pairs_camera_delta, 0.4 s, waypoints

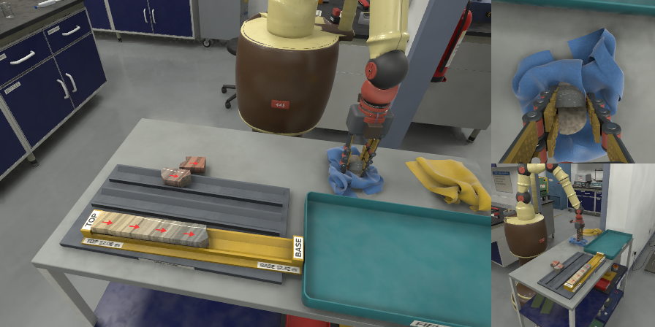R 291 8 817, -2 75 67, -100 -4 1, 33. Base. Camera 583, 3 -74 -67

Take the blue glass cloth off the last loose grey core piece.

position x=-2 y=-2 z=+6 rotation rx=+0.3 ry=-0.2 rz=+0.2 grip=-6 | base forward=+0 left=+0 turn_left=+0.0
